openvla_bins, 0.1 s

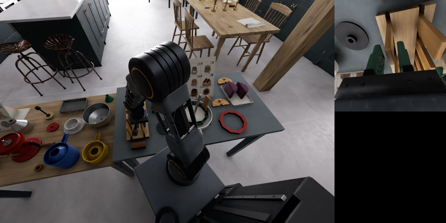R -151 72 717, 0 57 82, -98 15 -11, 28. Base. Camera 1522, 0 -57 -82

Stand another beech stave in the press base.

128 128 128 128 128 128 77 128 128 128
